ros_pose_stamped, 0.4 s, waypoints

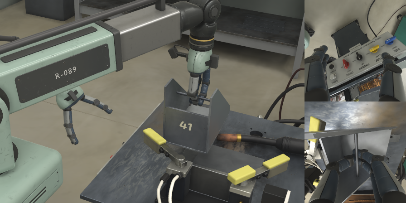R 548 -435 899, -1 -1 -100, 100 0 -1, 0, tips 0 0 143, 12 2 145, -12 2 145. L 625 -74 673, 12 -58 -80, 85 -36 39, 126, tips 0 75 146, 12 -74 147, -12 -74 147. Camera -494 -750 1510, 80 34 -50, 41 -91 4
right_pose: {position: {x: 0.5484, y: -0.4350, z: 0.8991}, orientation: {x: 0.706, y: 0.708, z: -0.005, w: 0.000}}
right_gripper: {position: 0.0000}
right_thumb: {thumb_x: 0.0000, thumb_y: -0.0005, thumb_z: 0.1431}
right_index: {index_x: 0.0115, index_y: 0.0017, index_z: 0.1451}
right_middle: {middle_x: -0.0115, middle_y: 0.0017, middle_z: 0.1451}
left_pose: {position: {x: 0.6254, y: -0.0741, z: 0.6727}, orientation: {x: 0.819, y: 0.481, z: -0.102, w: 0.297}}
left_gripper: {position: 0.1261}
left_thumb: {thumb_x: 0.0000, thumb_y: 0.0753, thumb_z: 0.1457}
left_index: {index_x: 0.0115, index_y: -0.0741, index_z: 0.1465}
left_middle: {middle_x: -0.0115, middle_y: -0.0741, middle_z: 0.1465}

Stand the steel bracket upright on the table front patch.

right_pose: {position: {x: 0.5523, y: -0.3460, z: 0.8747}, orientation: {x: 0.706, y: 0.708, z: -0.002, w: 0.002}}
right_thumb: {thumb_x: 0.0000, thumb_y: 0.0248, thumb_z: 0.1245}
right_index: {index_x: 0.0115, index_y: -0.0199, index_z: 0.1316}
right_middle: {middle_x: -0.0115, middle_y: -0.0199, middle_z: 0.1316}
left_pose: {position: {x: 0.6248, y: -0.0737, z: 0.6732}, orientation: {x: 0.819, y: 0.480, z: -0.102, w: 0.298}}
left_thumb: {thumb_x: 0.0000, thumb_y: 0.0747, thumb_z: 0.1458}
